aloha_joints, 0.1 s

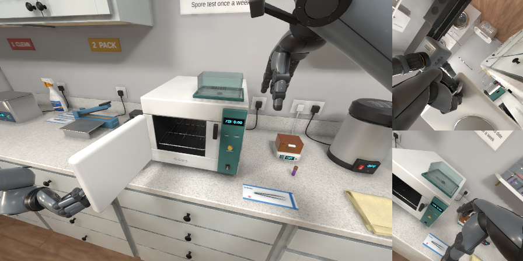R joints 92 49 -37 109 75 -115 69, 523 -63 1323, 0 0 -100, 100 0 0, 96, tips 17 -13 122, 29 106 124, 6 107 125, -18 107 121. L joints 32 108 -76 87 -153 -103 135, 383 405 1034, 74 -65 18, 66 75 -1, 0, tips 17 -46 121, 24 -55 124, 6 -51 124, -13 -53 121. Torso joints 654. Camera 139 22 1434, 84 21 -50, 24 -97 0
[0.567, 1.892, -1.333, 1.517, -2.668, -1.797, 2.358, 0.00, 0.017, -0.046, 0.121, 0.024, -0.055, 0.124, 0.006, -0.051, 0.124, -0.013, -0.053, 0.121, 1.606, 0.859, -0.639, 1.896, 1.305, -2.012, 1.205, 1.00, 0.017, -0.013, 0.122, 0.029, 0.106, 0.124, 0.006, 0.107, 0.125, -0.018, 0.107, 0.121, 0.654]

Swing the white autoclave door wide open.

[0.557, 1.896, -1.338, 1.502, -2.667, -1.821, 2.352, 0.43, 0.017, -0.015, 0.124, 0.026, -0.080, 0.125, 0.006, -0.076, 0.126, -0.015, -0.077, 0.122, 1.605, 0.861, -0.635, 1.904, 1.308, -2.015, 1.209, 1.00, 0.017, -0.013, 0.122, 0.029, 0.106, 0.124, 0.006, 0.107, 0.125, -0.018, 0.107, 0.121, 0.654]
